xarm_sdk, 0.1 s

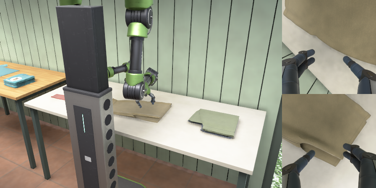R 325 -131 103, 30 -1 -95, 68 -70 22, 72, tips 0 -45 146, 12 44 147, -12 44 147. L 505 55 90, 35 -19 -92, -55 75 -37, 72, tips 0 45 145, 12 -44 147, -12 -44 147. Base. Camera -1086 -861 856, 81 44 -39, 47 -88 -2
right.set_servo_cartesian([324.8, -130.7, 103.0, 167.0, -11.7, 47.2])
right.set_gripper_position(484)
right.move_thumb(0.0, -44.9, 145.5)
right.move_index(11.5, 44.0, 146.5)
right.move_middle(-11.5, 44.0, 146.6)
left.set_servo_cartesian([505.3, 55.4, 89.8, -158.1, 8.9, -140.0])
left.set_gripper_position(488)
left.move_thumb(0.0, 45.4, 145.4)
left.move_index(11.5, -44.3, 146.6)
left.move_middle(-11.5, -44.0, 146.6)
base.move(0.0, 0.0, 0.0)

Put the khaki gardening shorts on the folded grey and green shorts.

right.set_servo_cartesian([314.7, -112.2, 96.9, 171.4, -11.2, 36.8])
right.set_gripper_position(486)
right.move_thumb(0.0, -45.2, 145.5)
right.move_index(11.5, 44.3, 146.5)
right.move_middle(-11.5, 44.3, 146.6)
left.set_servo_cartesian([504.9, 40.7, 84.9, -162.6, 9.8, -149.3])
left.set_gripper_position(490)
left.move_thumb(0.0, 45.7, 145.4)
left.move_index(11.5, -44.4, 146.3)
left.move_middle(-11.5, -44.4, 146.6)
base.move(0.2, 0.0, 0.0)
